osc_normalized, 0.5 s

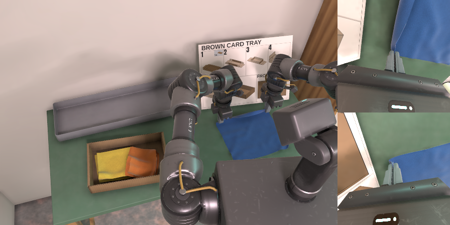R 644 -175 38, 0 0 -100, -98 -20 0, 2. L 598 43 39, 1 -4 -100, -98 -21 0, 2. Base. Camera -242 295 1203, 61 -2 -79, -6 -100 -2

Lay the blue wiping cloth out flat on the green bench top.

[0.060, 0.013, -0.064, 0.000, 0.000, 0.000, 0.99, 0.061, 0.007, -0.064, 0.000, 0.000, 0.000, 0.98, 0.000, 0.000, 0.000]
